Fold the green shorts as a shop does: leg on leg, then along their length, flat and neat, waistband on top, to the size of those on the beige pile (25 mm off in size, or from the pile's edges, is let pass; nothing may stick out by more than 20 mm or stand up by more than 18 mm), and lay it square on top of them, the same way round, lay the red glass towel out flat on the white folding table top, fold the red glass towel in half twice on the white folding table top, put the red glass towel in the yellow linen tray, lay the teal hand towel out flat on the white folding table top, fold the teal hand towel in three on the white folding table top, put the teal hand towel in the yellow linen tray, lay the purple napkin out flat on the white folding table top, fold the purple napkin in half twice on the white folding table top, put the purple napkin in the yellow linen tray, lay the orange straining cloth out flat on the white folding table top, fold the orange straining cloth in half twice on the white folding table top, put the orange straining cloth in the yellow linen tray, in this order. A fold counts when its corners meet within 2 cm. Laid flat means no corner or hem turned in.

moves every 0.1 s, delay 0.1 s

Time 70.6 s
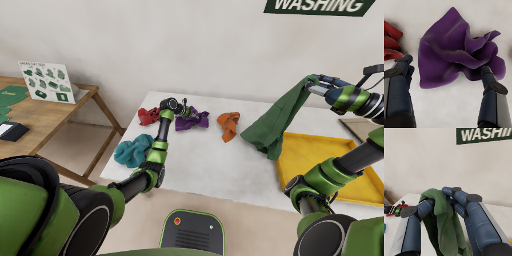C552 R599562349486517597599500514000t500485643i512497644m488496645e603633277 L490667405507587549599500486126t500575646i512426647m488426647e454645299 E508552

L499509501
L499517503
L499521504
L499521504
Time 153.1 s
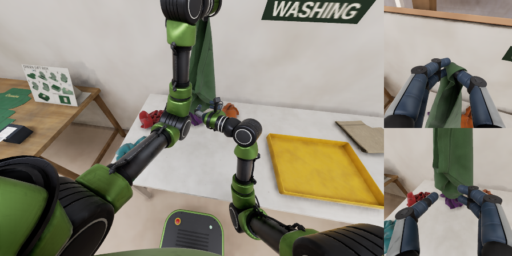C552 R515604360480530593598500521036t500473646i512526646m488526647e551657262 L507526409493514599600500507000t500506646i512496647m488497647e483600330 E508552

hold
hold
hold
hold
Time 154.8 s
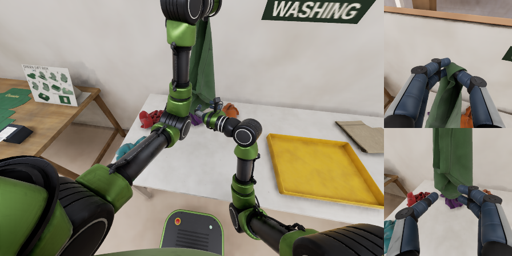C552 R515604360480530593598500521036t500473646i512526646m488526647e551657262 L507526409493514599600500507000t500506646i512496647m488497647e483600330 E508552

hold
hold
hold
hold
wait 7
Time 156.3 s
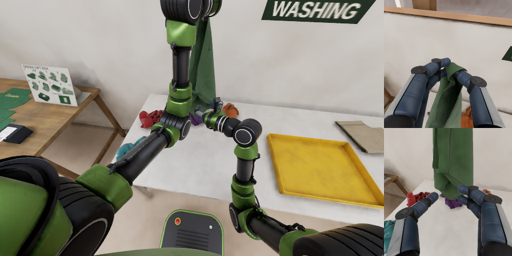C552 R515604360480530593598500521036t500473646i512526646m488526647e551657262 L507526409493514599600500507000t500506646i512496647m488497647e483600330 E508552

hold
hold
hold
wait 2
R496497501499500501500
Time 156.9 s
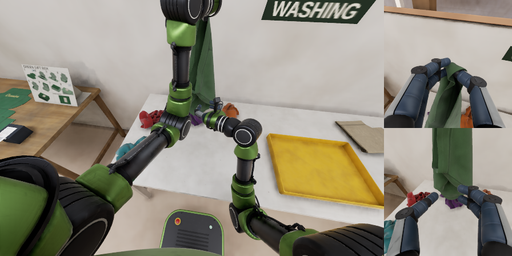C552 R515604360480530593598500521036t500473646i512526646m488526647e551657262 L507526409493514599600500507000t500506646i512496647m488497647e483600330 E508552

R493495504499501502500
R488493509499503503500
R486493513498504504500
R484492515498505506500
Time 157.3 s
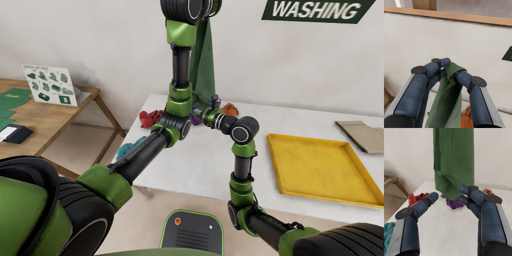C552 R512602363481531593598502519036t500473646i512526646m488526647e550656264 L507526409493514599600500507000t500506646i512496647m488497647e483600330 E508552

R485492517497505507500
R486492519497506507500
R488494520497507508500
R491495521497508508500
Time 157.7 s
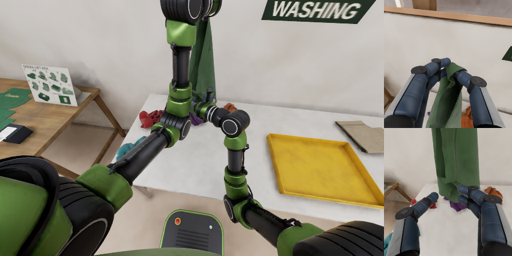C552 R507600369485533593599511512036t500473646i512526646m488526647e547653269 L507526409493514599600500507000t500506646i512496647m488497647e483600330 E508552

R494496522497508509500
R497497523496508509500
R500498523497507509500
R506502521498505506500
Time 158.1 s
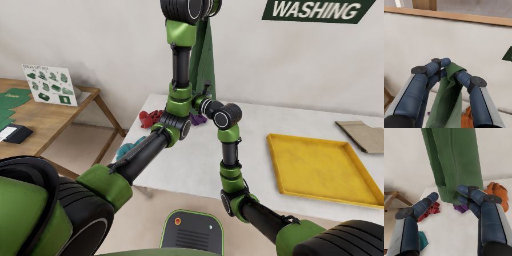C552 R506599378490537593598522501036t500473646i512526646m488526647e544651274 L507526409493514599600500507000t500506646i512496647m488497647e483600330 E508552

R511505519
R514508517 L500498498
R515509516
R512507513
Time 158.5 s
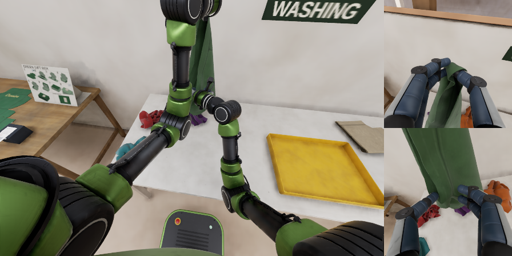C552 R509601385492538592597526498036t500473646i512526646m488526647e545650277 L507526409493514599600500507000t500506646i512496647m488497647e483600330 E508552

R510505510
R505502505
hold
hold
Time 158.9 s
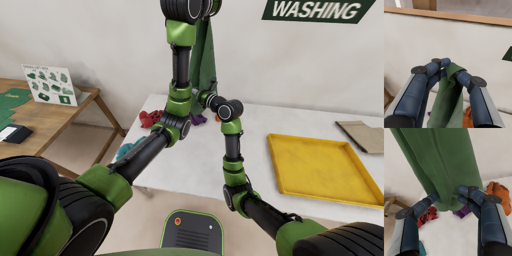C552 R512603388492537592597526498036t500473646i512526646m488526647e546649278 L507526409493514599600500507000t500506646i512496647m488497647e483600330 E508552

hold
hold
hold
hold
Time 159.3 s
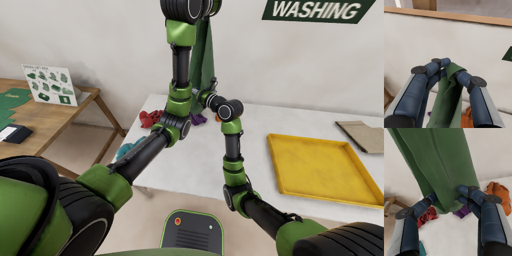C552 R512603388492537592597526498036t500473646i512526646m488526647e546649278 L507526409493514599600500507000t500506646i512496647m488497647e483600330 E508552

hold
hold
hold
hold
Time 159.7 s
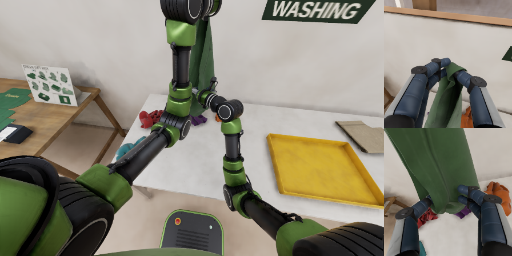C552 R512603388492537592597526498036t500473646i512526646m488526647e546649278 L507526409493514599600500507000t500506646i512496647m488497647e483600330 E508552

hold
hold
hold
hold
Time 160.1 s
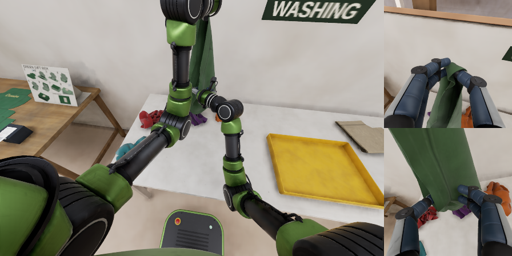C552 R512603388492537592597526498036t500473646i512526646m488526647e546649278 L507526409493514599600500507000t500506646i512496647m488497647e483600330 E508552

hold
hold
hold
hold
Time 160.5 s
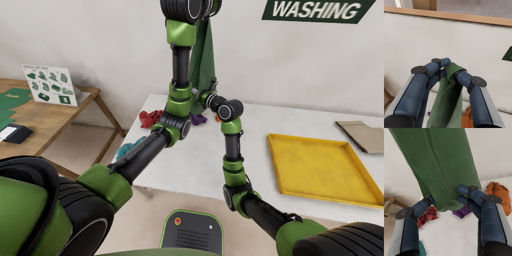C552 R512603388492537592597526498036t500473646i512526646m488526647e546649278 L507526409493514599600500507000t500506646i512496647m488497647e483600330 E508552

hold
hold
hold
hold
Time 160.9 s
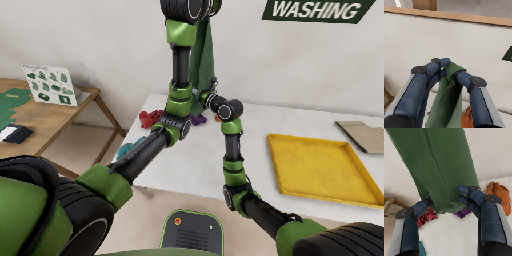C552 R512603388492537592597526498036t500473646i512526646m488526647e546649278 L507526409493514599600500507000t500506646i512496647m488497647e483600330 E508552

hold
hold
hold
hold
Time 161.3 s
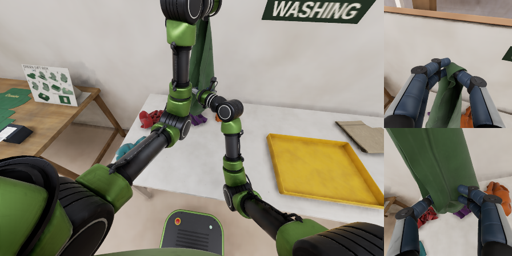C552 R512603388492537592597526498036t500473646i512526646m488526647e546649278 L507526409493514599600500507000t500506646i512496647m488497647e483600330 E508552

hold
hold
hold
hold
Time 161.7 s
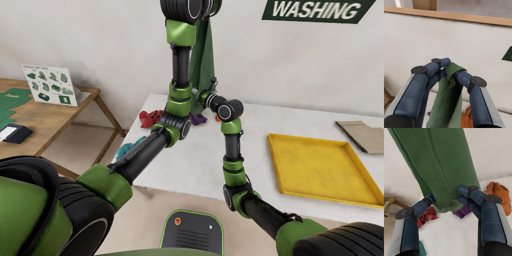C552 R512603388492537592597526498036t500473646i512526646m488526647e546649278 L507526409493514599600500507000t500506646i512496647m488497647e483600330 E508552

hold
hold
hold
Rt500503500i500498500m500497500
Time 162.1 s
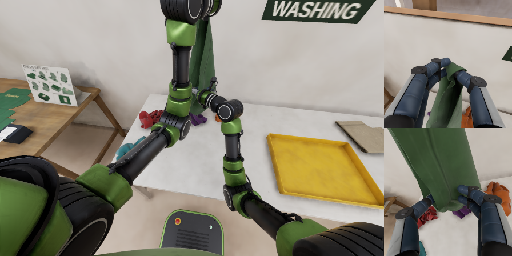C552 R512603388492537592597526498036t500473646i512526646m488526647e546649278 L507526409493514599600500507000t500506646i512496647m488497647e483600330 E508552

Rt500505500i500495500m500494500
Rt500505500
Rt500505500i500495500m500494500
Rt500505500i500495500m500494500
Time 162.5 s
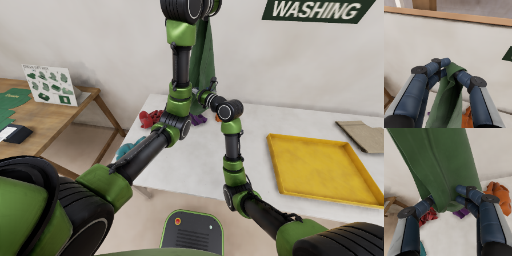C552 R512603388492537592597526498028t500477646i512522646m488521647e546649278 L507526409493514599600500507000t500506646i512496647m488497647e483600330 E508552

Rt500505500i500495500m500494500
Rt500505500i500495500m500494500
Rt500505500i500495500m500494500
Rt500505500i500495500m500494500
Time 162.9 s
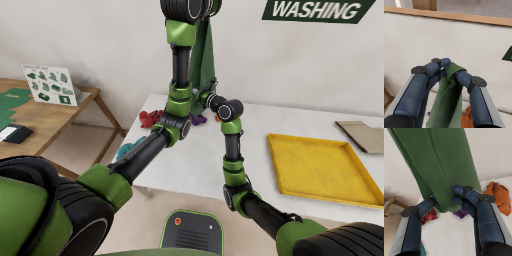C552 R512603388492537592597526498016t500483646i512517646m488515647e546649278 L507526409493514599600500507000t500506646i512496647m488497647e483600330 E508552

Rt500505500i500495500m500494500
Rt500505500i500495500m500494499
Rt500505500i500495500m500494499
Rt500505500i500495500m500494500
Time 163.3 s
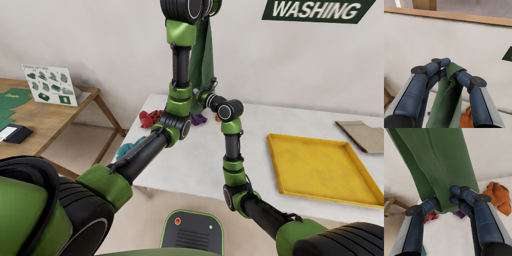C552 R512603388492537592597526498004t500489646i512511647m488508647e546649278 L507526409493514599600500507000t500506646i512496647m488497647e483600330 E508552

Rt500505500i500495500m500495500
Rt500506500i500495500m500495500
Rt500506499i500495500m500495499
Rt500507499i500494500
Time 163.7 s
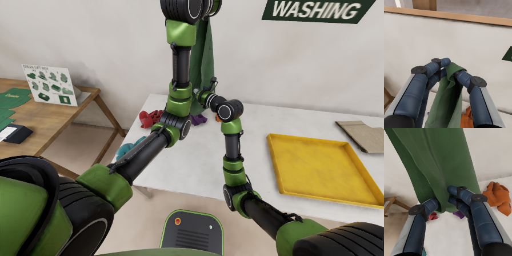C552 R512603388492537592597526498000t500492647i512507647m488506648e546649278 L507526409493514599600500507000t500506646i512496647m488497647e483600330 E508552

Rt500502499i500494500
Rt500513494i500491496m500489495
Rt500525486i500482490m500479490
Rt500534477i500474484m500472484
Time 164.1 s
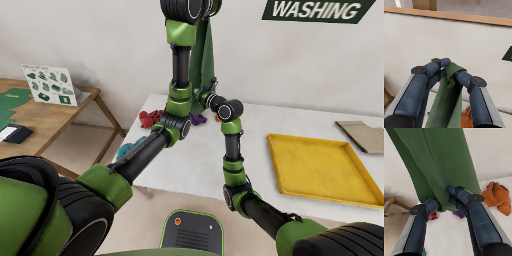C552 R512603388492537592597526498000t500493647i512505648m488505648e546649278 L507526409493514599600500507000t500506646i512496647m488497647e483600330 E508552

Rt500534477i500474484m500472483
Ri500475485
Rt500532478
hold
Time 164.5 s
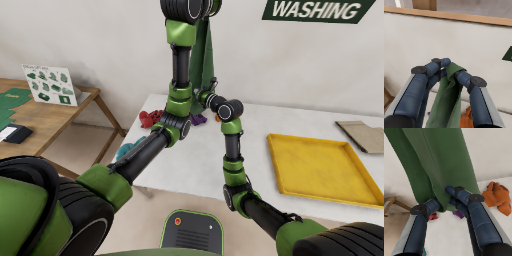C552 R512603388492537592597526498000t500495646i512503647m488504647e546649278 L507526409493514599600500507000t500506646i512496647m488497647e483600330 E508552

hold
R506499498 L497501497500501500500
R512498497500500499500 L494503495499502500500
R522497495500500498500 L489506494498504500500
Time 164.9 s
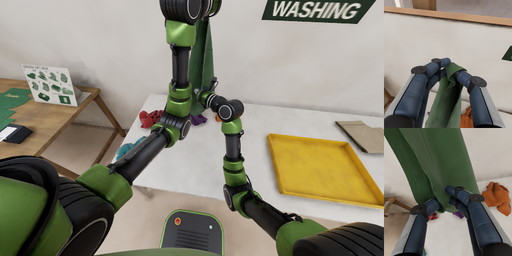C552 R513603388492537592597526498000t500495646i512503647m488504647e547649278 L506526409494514599600500506000t500506646i512496647m488497647e483600330 E508552

R528495494500500497500 L485508492497505500500
R533494493500500497500 L483510491497506500500
R534492492500500497500 L482511491497506500500
R533491492500501497500 L484512490497506500500
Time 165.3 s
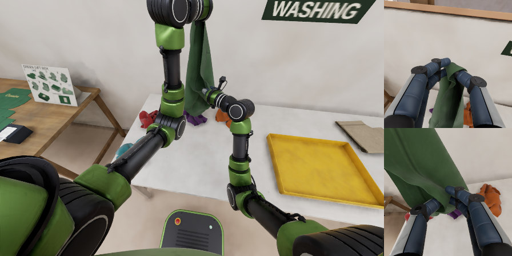C552 R523602387493538592597522498000t500495646i512503647m488504647e550650278 L502530406500517598600500500000t500506646i512496647m488497647e478602331 E508552

R532489492500501497500 L485512490497506500500
R532488493500501497500 L486512489497506500500
R532486493500500497500 L487512489497507500500
R532485493500500497500 L489513488496507500500
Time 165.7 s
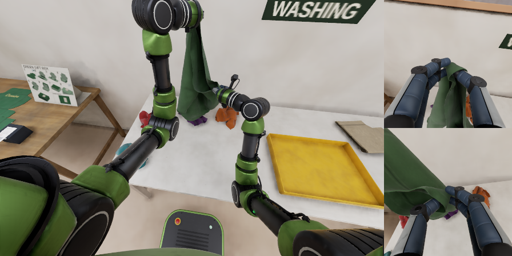C552 R535598384495538592598519498000t500495646i512503647m488504647e555649279 L497534403507521598600500493000t500506646i512496647m488497647e471606332 E508552

R532484493500500497500 L492514488496506501500
R531483493499500496500 L494515487495505501500
R530481492498500496500 L496515487495504501500
R528479492498500496500 L496514487495504501500
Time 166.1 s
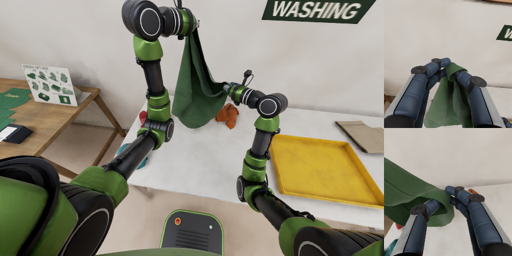C552 R546593383496538592599515498000t500495646i512503647m488504647e560647283 L494540400514526596599501486000t500505646i512496647m488497647e466609331 E508552

R528478492498500496500 L497515488494504501500
R526477493498499496500 L496514488494503501500
R525475493497499497500 L496515487494503501500
R523474493497499497500 L497514487495503501500
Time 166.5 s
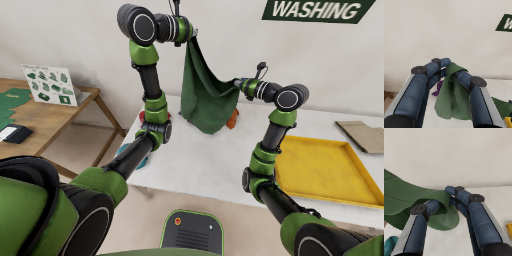C552 R555586380497541591599510498000t500495646i512503647m488504647e566642289 L493546396517533593598501482000t500505645i512496647m488497647e463611331 E508552

R523473493498499497500 L497514487495503501500
R522472493498500496500 L497513488495503501500
R521471493498500496500 L497514489495503501500
R519470493498499496500 L497514489495503501500
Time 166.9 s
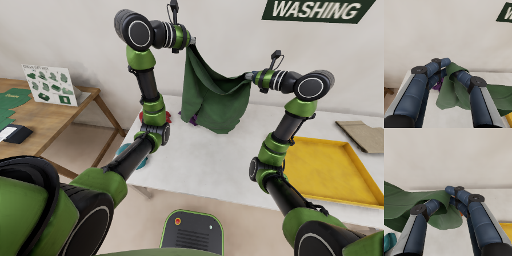C552 R564577378498544590600506499000t500496646i512503647m488504647e573635297 L492551392520538590598501478000t500505645i512496647m488497647e461613330 E508552

R518469493498499497500 L497514489495503501500
R517468493498499497500 L497513488495503501500
R516468493498500497500m500473484 L497513489495502501500
R513473494 L498511490496502501500
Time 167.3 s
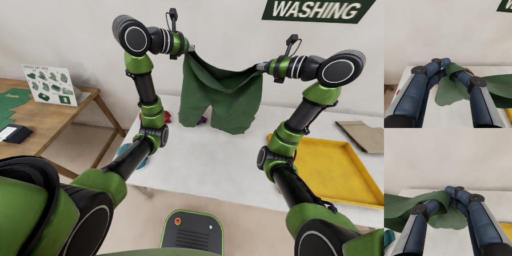C552 R570566376499546589600502500000t500496646i512503647m488503647e580625304 L491556388523544587597500474000t500505645i512496647m488497647e460616329 E508552

R510479495499500498500 L498508492497502501500
R505487496 L499504495
R502493497t500531478
hold
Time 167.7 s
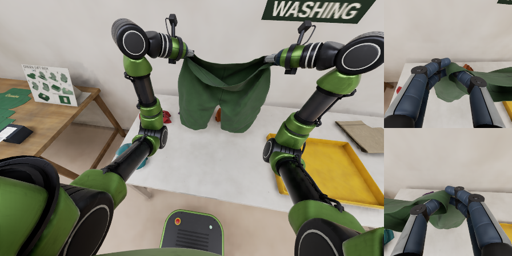C552 R573560375500547588600500500000t500496646i512503647m488503647e584618308 L491559386524547585596500473000t500505645i512496647m488497647e459617328 E508552

hold
L499499498
hold
hold
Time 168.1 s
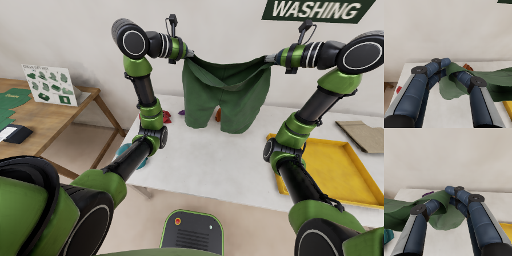C552 R574560375500547588600500500000t500496645i512503647m488503647e585617309 L491559386524547585596500472000t500505645i512496647m488497647e459617328 E508552

hold
hold
hold
hold
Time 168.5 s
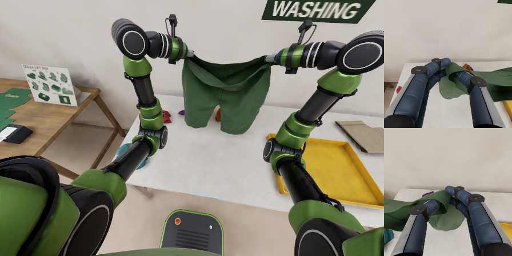C552 R574560375500547588600500500000t500496645i512503647m488503647e585617309 L491559386524547585596500473000t500505645i512496647m488497647e459617328 E508552

hold
hold
hold
hold
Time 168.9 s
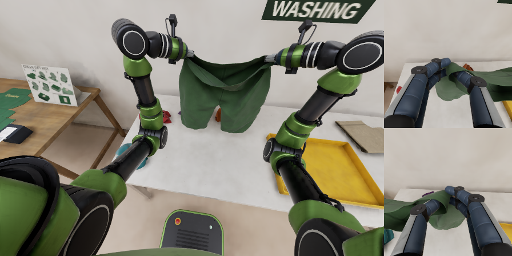C552 R574560375500547588600500500000t500496645i512503647m488503647e585617309 L491559386524547585596500473000t500505645i512496647m488497647e458617328 E508552

hold
hold
hold
hold
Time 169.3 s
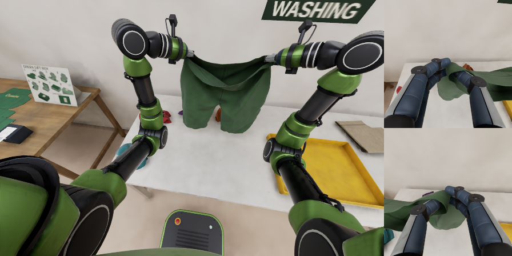C552 R574560375500547588600500500000t500496645i512503647m488503647e585617309 L491559386524547585596500473000t500505645i512496647m488497647e459617328 E508552

hold
hold
hold
hold
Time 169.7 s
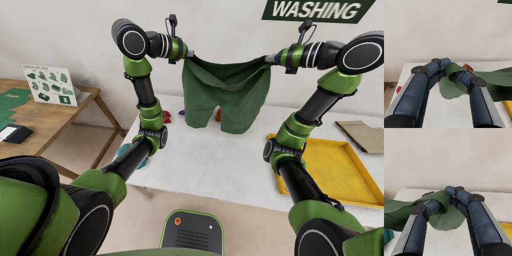C552 R574560375500547588600500500000t500496645i512503647m488503647e585617309 L491559386524547585596500473000t500505645i512496647m488497647e459617328 E508552

hold
hold
hold
hold
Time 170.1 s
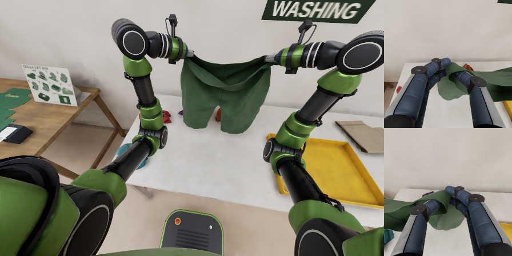C552 R574560375500547588600500500000t500496645i512503647m488503647e585617309 L491559386524547585596500473000t500505645i512496647m488497647e459617328 E508552

hold
hold
hold
hold
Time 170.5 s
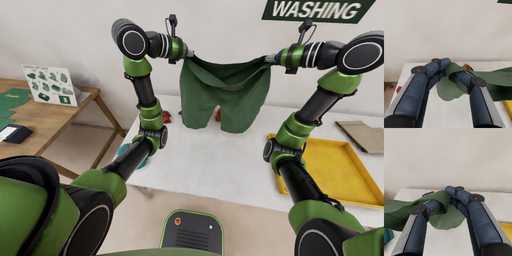C552 R574560375500547588600500500000t500496645i512503647m488503647e585617309 L491559386524547585596500473000t500505645i512496647m488497647e459617328 E508552

hold
hold
hold
hold
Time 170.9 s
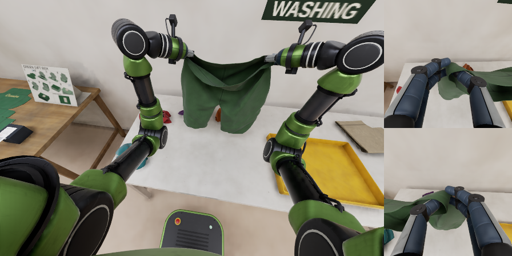C552 R574560375500547588600500500000t500496645i512503647m488503647e585617309 L491559386524547585596500473000t500505645i512496647m488497647e459617328 E508552

hold
hold
hold
hold
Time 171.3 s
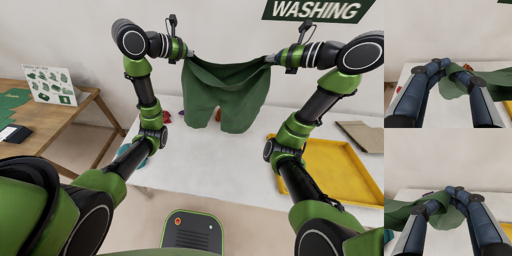C552 R574560375500547588600500500000t500496645i512503647m488503647e585617309 L491559386524547585596500473000t500505645i512496647m488497647e459617328 E508552

hold
hold
hold
hold
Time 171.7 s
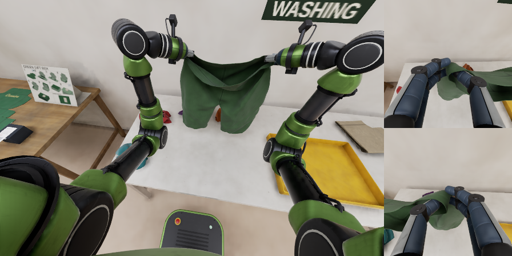C552 R574560375500547588600500500000t500496645i512503647m488503647e585617309 L491559386524547585596500473000t500505645i512496647m488497647e459617328 E508552

hold
hold
hold
hold
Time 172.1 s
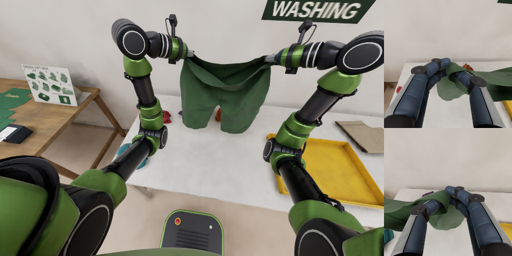C552 R574560375500547588600500500000t500496645i512503647m488503647e585617309 L491559386524547585596500473000t500505645i512496647m488497647e459617328 E508552

hold
hold
R502499498500501500500 L497499499500498500500
R505498498500503500500 L495499500500496499500
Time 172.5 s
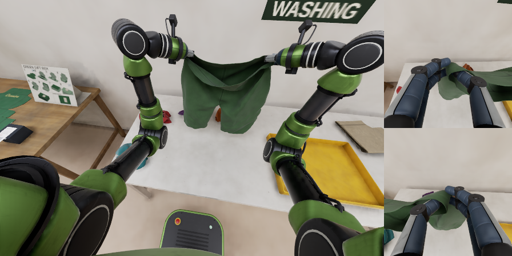C552 R574560375500547588600500500000t500496645i512503647m488503647e585617309 L491559386524547585596500473000t500505645i512496647m488497647e459617328 E508552

R507498498500505500500 L494500500500495499500
R507498498500505500500 L494500500500495499500
R504499498500504500500 L495499499500496500500
hold
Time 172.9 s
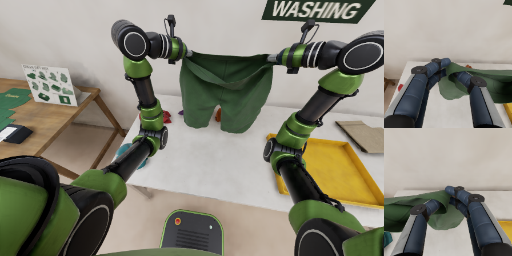C552 R576559375504547588600500495000t500496645i512503647m488503647e585617309 L489560387520547586598499478000t500505645i512496647m488497647e459618327 E508552

R500499498
hold
hold
hold
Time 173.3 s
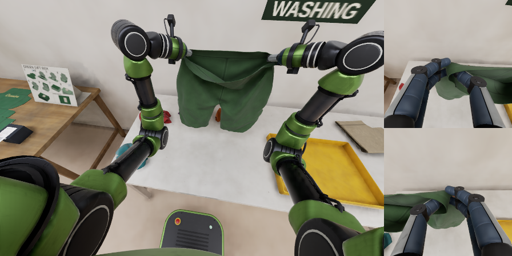C552 R576559375505547588600500494000t500496645i512503647m488503647e585617308 L489560387518547586598500479000t500505645i512496647m488497647e459618328 E508552

hold
hold
hold
hold
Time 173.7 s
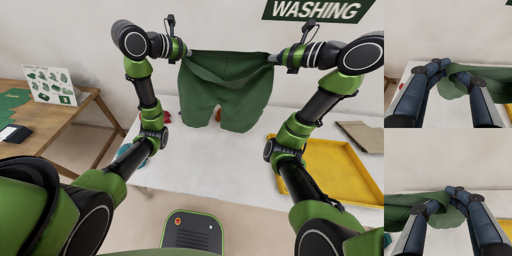C552 R576559375506547588600500494000t500496645i512503647m488503647e585617309 L489560387518547586598500479000t500505645i512496647m488497647e459618328 E508552

hold
hold
hold
hold
